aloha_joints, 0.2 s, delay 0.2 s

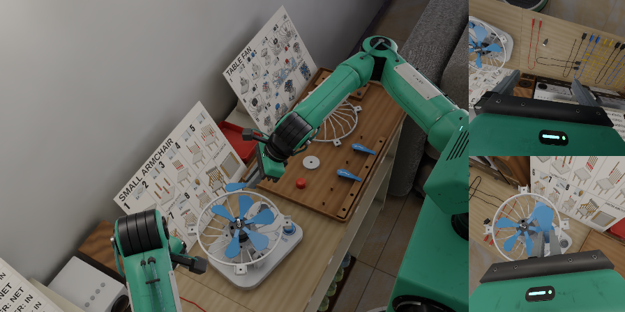R joints 91 41 -86 120 -111 69 47, 575 -69 264, 46 33 -83, 58 -82 -1, 11. L joints 106 56 -75 100 105 -116 49, 537 335 428, 0 0 -100, 0 100 0, 110. Torso joints 604. Base. Camera 140 598 1322, 37 -53 -76, -87 -47 -10
[1.849, 0.977, -1.311, 1.748, 1.832, -2.017, 0.852, 1.00, 1.596, 0.713, -1.500, 2.088, -1.939, 1.206, 0.828, 0.10, 0.604, 0.000, 0.000, 0.000]

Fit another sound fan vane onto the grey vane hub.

[1.857, 0.979, -1.321, 1.750, 1.835, -2.011, 0.852, 1.00, 1.604, 0.524, -1.511, 1.960, -1.931, 1.168, 0.777, 0.07, 0.604, 0.000, 0.000, 0.000]
